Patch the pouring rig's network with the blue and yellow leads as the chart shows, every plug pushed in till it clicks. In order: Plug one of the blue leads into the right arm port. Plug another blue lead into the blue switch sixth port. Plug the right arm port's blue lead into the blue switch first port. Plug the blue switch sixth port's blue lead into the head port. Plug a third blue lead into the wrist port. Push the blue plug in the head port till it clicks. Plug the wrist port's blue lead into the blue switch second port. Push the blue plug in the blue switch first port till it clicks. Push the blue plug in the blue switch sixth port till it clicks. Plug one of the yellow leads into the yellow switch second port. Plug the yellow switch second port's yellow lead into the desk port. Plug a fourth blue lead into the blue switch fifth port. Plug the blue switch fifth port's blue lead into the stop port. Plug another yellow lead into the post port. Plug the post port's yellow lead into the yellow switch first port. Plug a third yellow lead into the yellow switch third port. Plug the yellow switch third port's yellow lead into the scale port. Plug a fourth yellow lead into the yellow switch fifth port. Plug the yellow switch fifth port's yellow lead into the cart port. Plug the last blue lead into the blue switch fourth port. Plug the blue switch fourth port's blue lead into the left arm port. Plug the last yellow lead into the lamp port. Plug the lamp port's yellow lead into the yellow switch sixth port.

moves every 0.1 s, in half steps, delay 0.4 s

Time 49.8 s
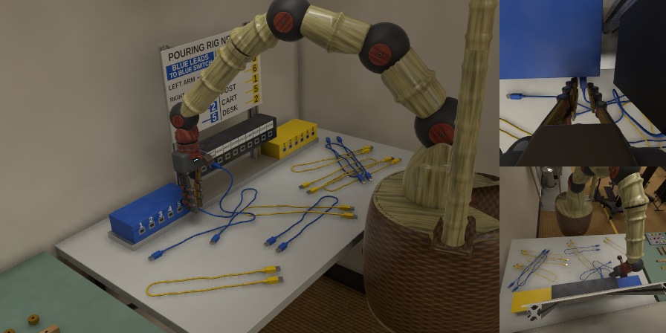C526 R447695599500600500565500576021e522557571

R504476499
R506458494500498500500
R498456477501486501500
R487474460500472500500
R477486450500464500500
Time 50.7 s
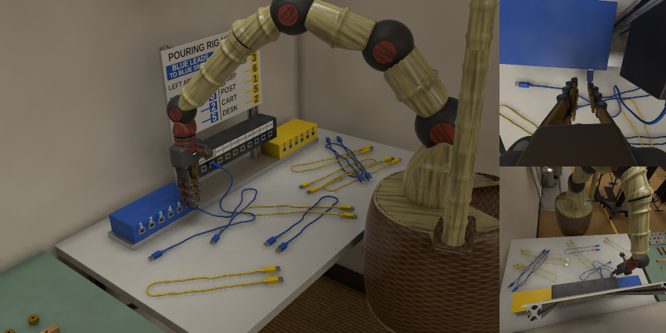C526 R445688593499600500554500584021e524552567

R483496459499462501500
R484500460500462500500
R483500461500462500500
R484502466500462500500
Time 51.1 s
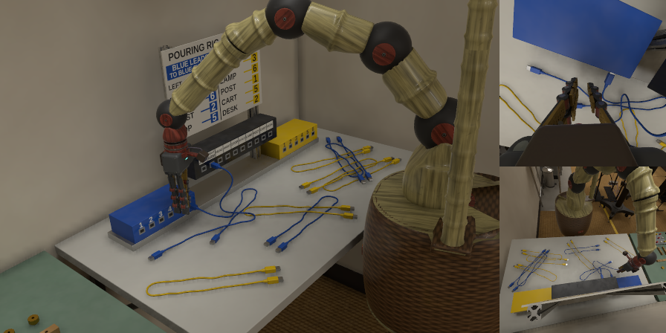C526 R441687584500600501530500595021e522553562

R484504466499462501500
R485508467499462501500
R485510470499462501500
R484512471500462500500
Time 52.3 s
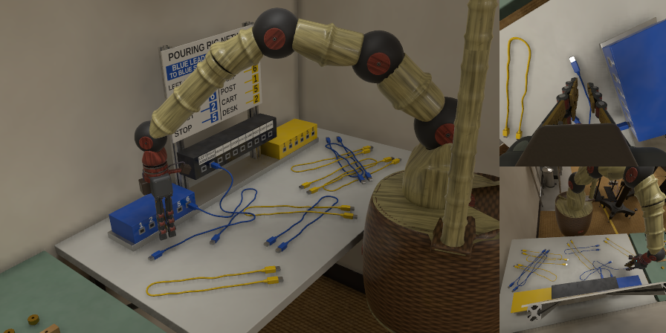C526 R429694563500600500451500587021e514561552

R493516490500480503500
R500508494501490501500
hold
hold
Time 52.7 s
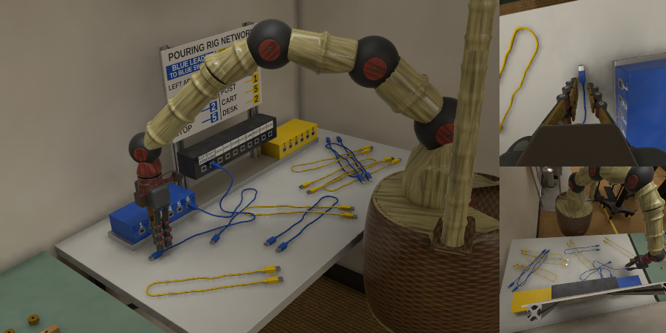C526 R426700558500600499430501572021e511566549

hold
hold
hold
R503500503
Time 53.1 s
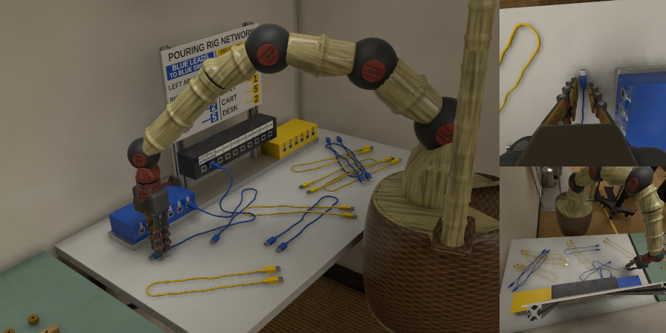C526 R425702556500600500425500567021e509568548

R501502504
R501508504
R500508503500502500500
R504512502
R503510500
R504508502
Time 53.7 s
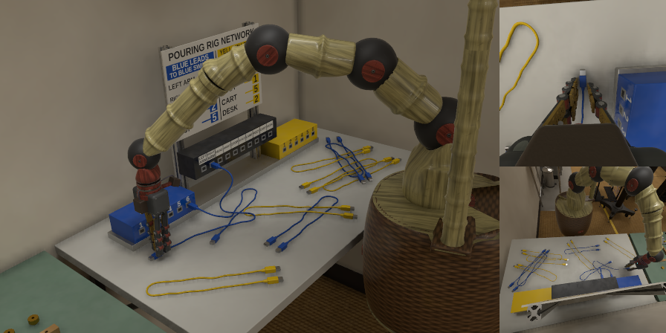C526 R425703557500600500426500567021e509569549

R503504500
hold
hold
R503500500500500500487
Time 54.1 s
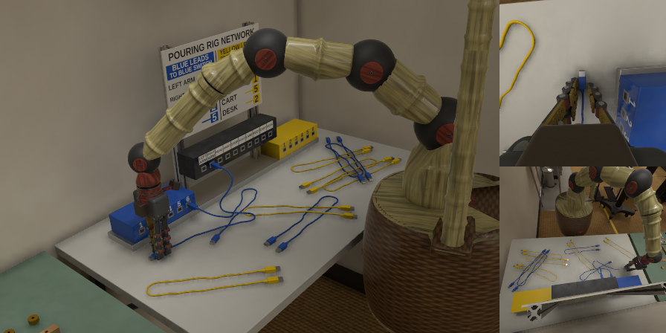C526 R425706557500600500426500567021e508571549

hold
hold
hold
hold
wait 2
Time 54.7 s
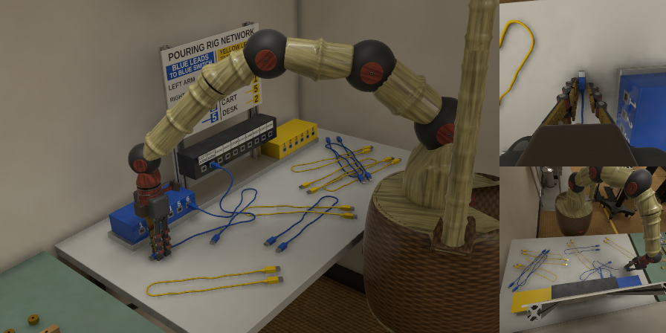C526 R425706557500600500426500567021e508571549

hold
hold
hold
hold
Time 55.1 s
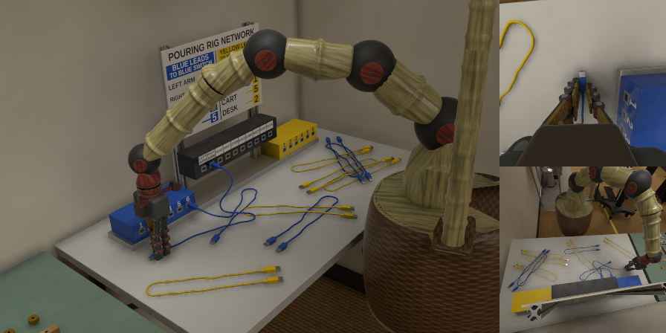C526 R425706557500600500426500567014e508572549

hold
R503486503500508500500
R503476503500518500500
R500466503499530501500
R500468503500536500500
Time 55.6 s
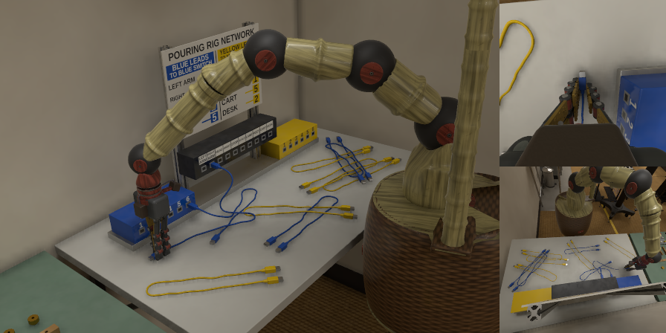C526 R425706557500600500426500567014e508572549

R500474506500538500500
R498480504500538500500
R498482504500540500500
R500482503500540500500
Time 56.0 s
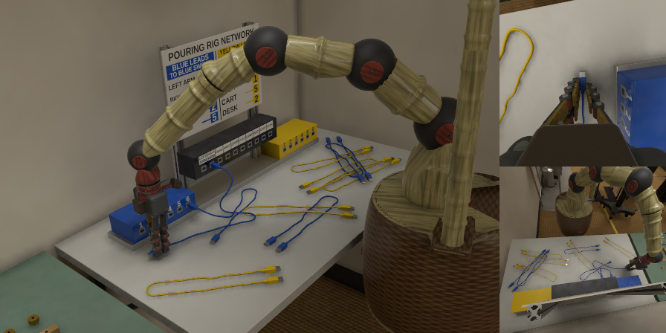C526 R425703557500600499434500575014e509569549

R500484503500538500500
R503486503500538500500
R501488504500540500500
R501488504500540500500
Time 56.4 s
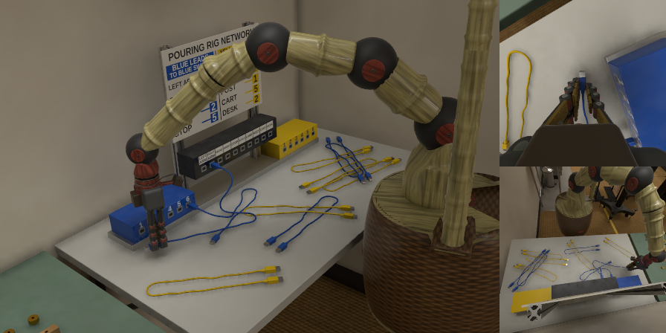C526 R424699558500600500457500590014e510568549

R500490503500538500500
R500490503500538500500
R501492504500540500500
R500494506499540501500
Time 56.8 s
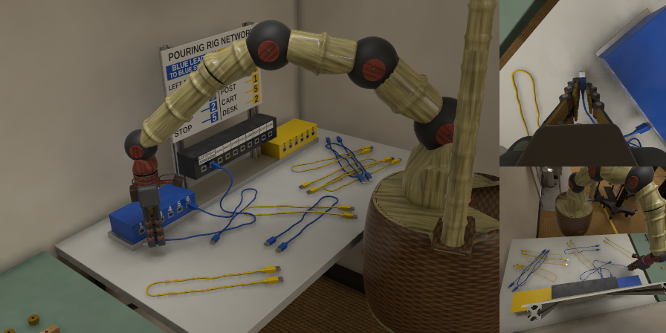C526 R424697559500600500484500599014e510567549

R500494506499538501500
R498494504500538500500
R497494506501540501500
R494496508501540501500
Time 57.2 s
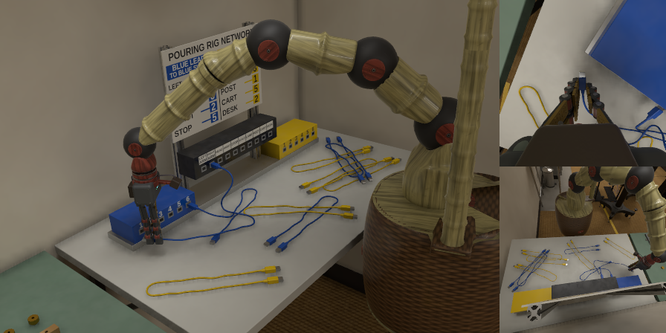C526 R423696560500600500512500599014e510566550

R491496511500538500500
R487496512500536500500
R491496511500530500500
R494498508500522500500
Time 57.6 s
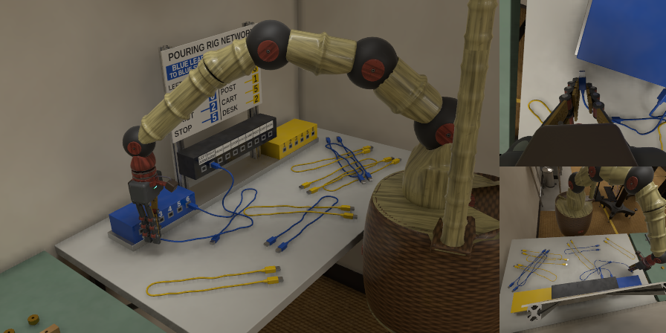C526 R422696561500600500539500592014e510567550

R498494504499512501500
hold
hold
hold
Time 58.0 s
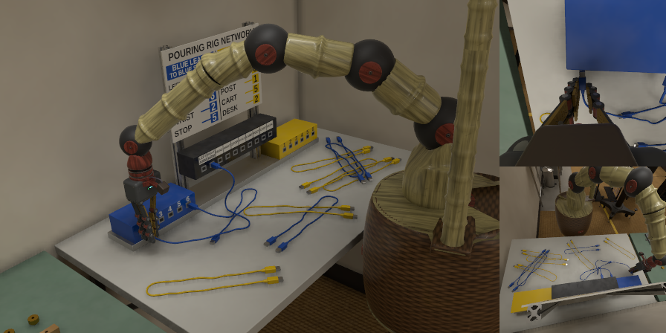C526 R420696563500600500561500579014e509569551

R501496504
R500496506500502500500
R500496506
R501496504
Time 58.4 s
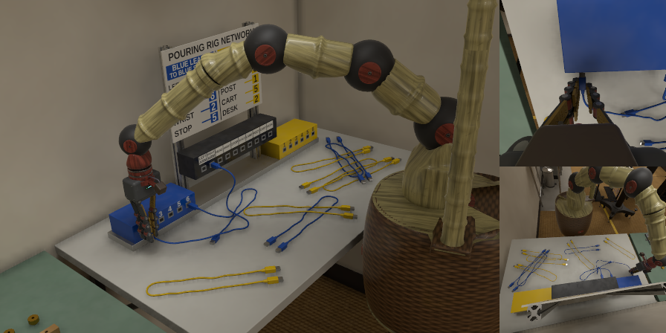C526 R420696563499600500565501576014e509569552

R501496504
R501496504
R500498506
R497498506
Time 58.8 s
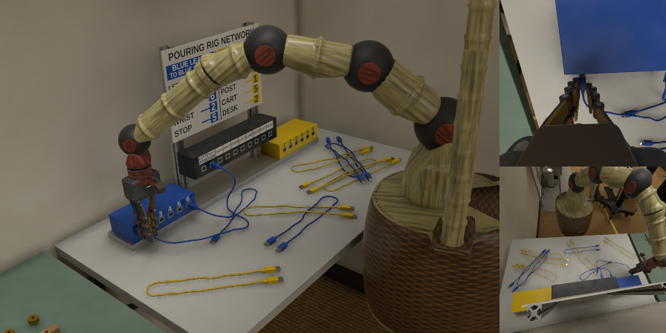C526 R419696564500600500566501576014e508570552

R496498507
R494498508
R496498507
R497498506501502501500
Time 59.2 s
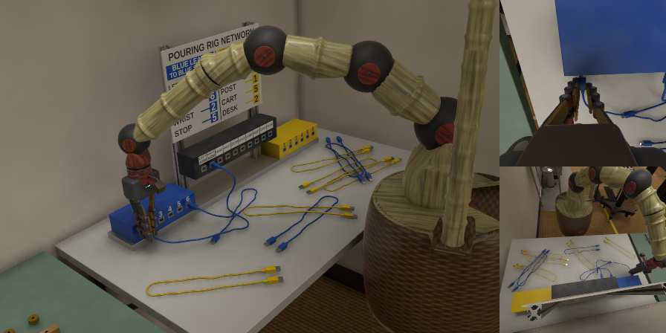C526 R419696565500600500565501576014e508570552

hold
hold
R497498506
R496498510
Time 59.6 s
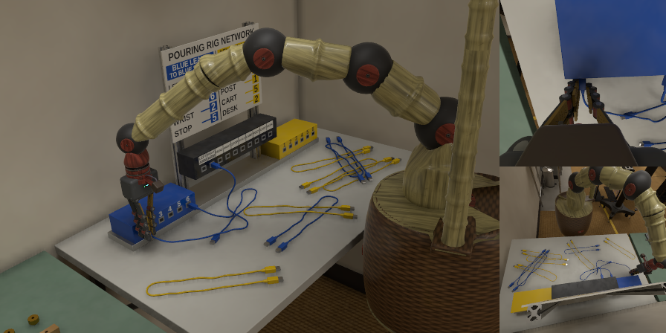C526 R418695565500600499565500576014e507572553

R493498513
R490498512503500503500
R490498512
R488498514
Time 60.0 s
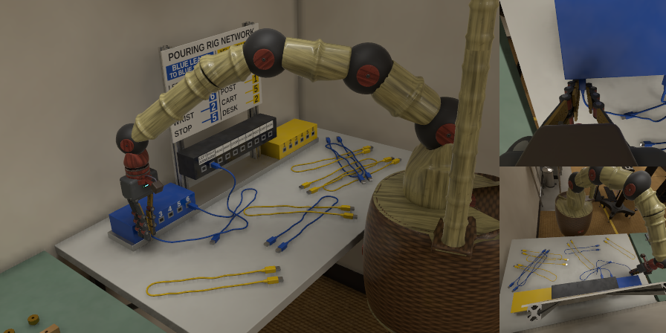C526 R417696566500600500566500575014e507572553

R487498515501500504500
R485498517
hold
hold
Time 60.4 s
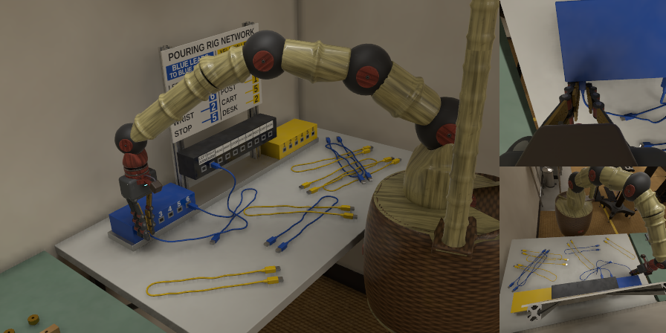C526 R417696566500600500566500575014e507573553

R487496512
R491496511
R496496507
R500496506503502503500
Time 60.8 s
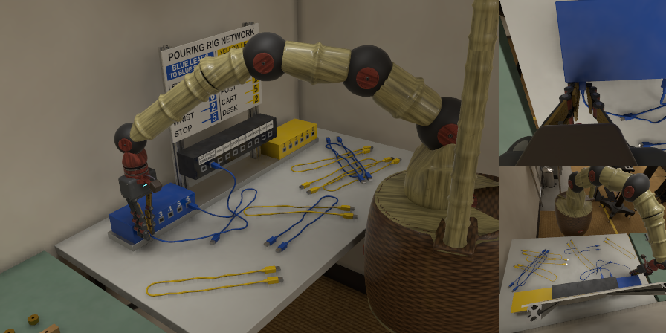C526 R417696566500600500565500576014e506574554

R504496502
R507496499
R509496497500500500500
R511496497
R511496497
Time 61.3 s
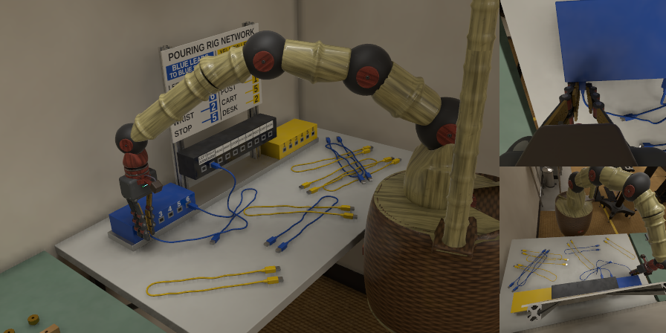C526 R417696566500600500566500576014e507573553

R511496497500502500500
hold
hold
R510496496499500499515
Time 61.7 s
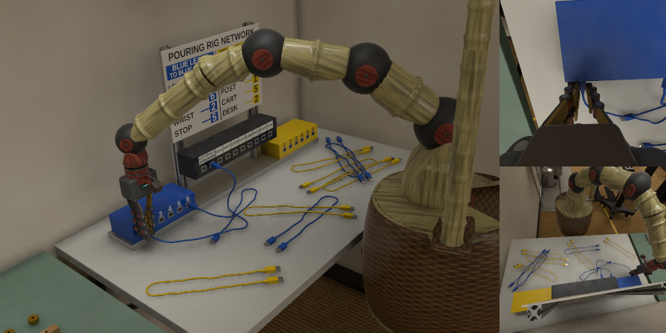C526 R417696566500600500565500576014e507572553

R510496496499500499507
hold
R510496496
hold
hold
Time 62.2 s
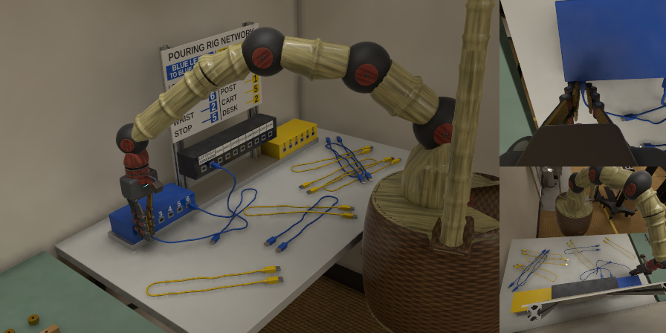C526 R417696566499600500565501576014e508571553

hold
hold
hold
hold
hold
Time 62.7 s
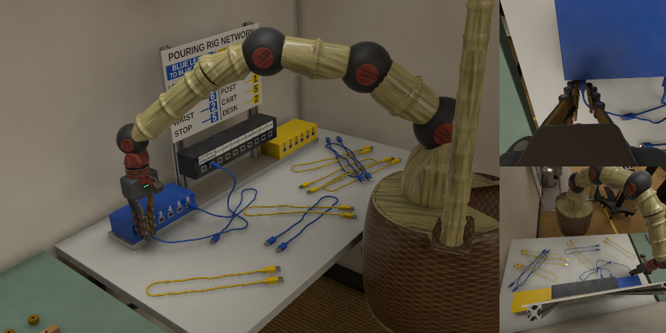C526 R418696566500600500566501576018e508571553

hold
hold
hold
R504476499
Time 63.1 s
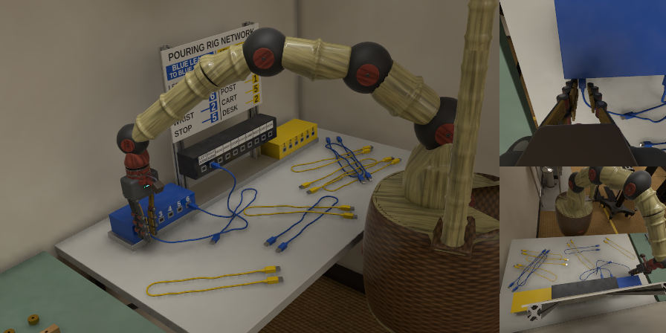C526 R418696565500600500566500575021e508571553

R510458496500498500500
R523456492501488501500
R537472490500474500500
R538486491500466500500
R531490495500464500500
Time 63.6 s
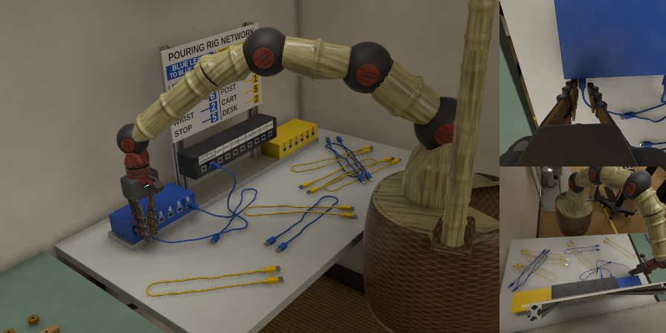C526 R418695565500600500566500575021e508571553

R527496496500464500500
R526494498500464500500
R527494499500462500500
R528494498500462500500
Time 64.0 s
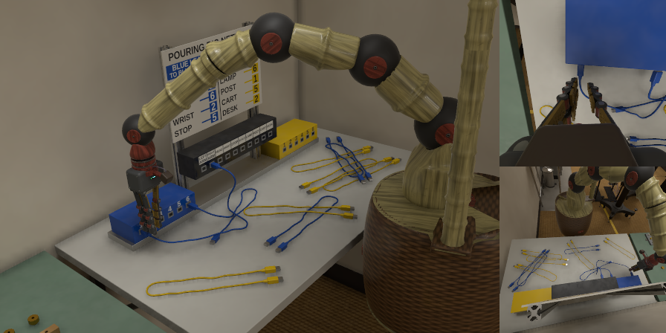C526 R423689564499600500554501584021e512562551

R528496498500464497500
R528496498500464497500
R528496498500464500500
R528496498500464500500
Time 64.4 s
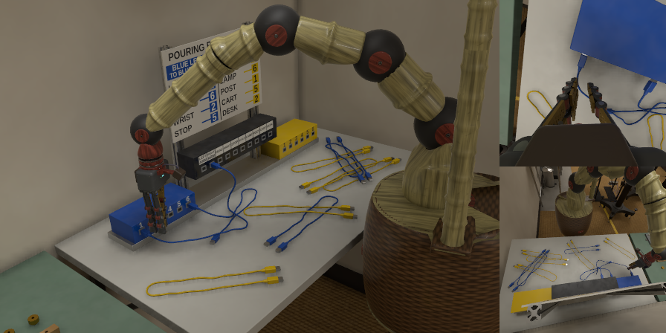C526 R428688563499600500530500595021e515559551

R533498499500464500500
R530498499500462500500
R531502501500462500500
R531502501500464500500
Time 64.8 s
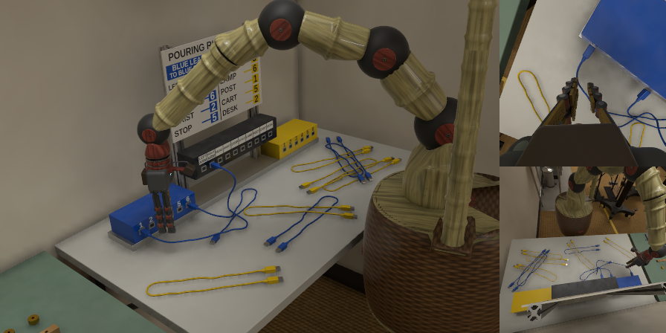C526 R433688562500600500504500600021e518555551

R532504502500464500500
R530502502500464500500
R531506501500464500500
R531508501500464500500
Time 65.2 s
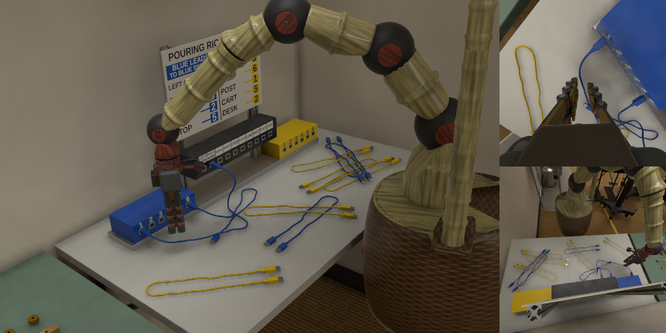C526 R439689562499600500478500597021e521552551

R530510502500462500500
R530510502500462500500
R530512502499464499500
R528510501500464500500
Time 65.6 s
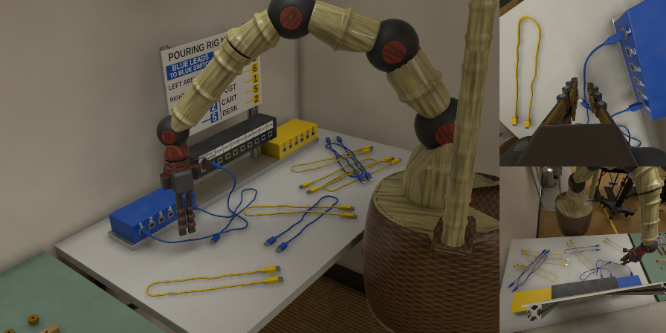C526 R445691562499600500454500589021e523550551

R528512501500464500500
R528514501500464500500
R528520504500464500500
R527524505500464500500
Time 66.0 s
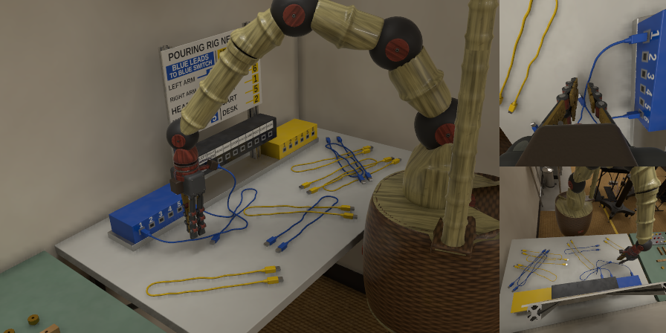C526 R451693562500600499432500573021e525549551

R521524505500470500500
R516518502500480500500
R510508502500490500500
R506500500
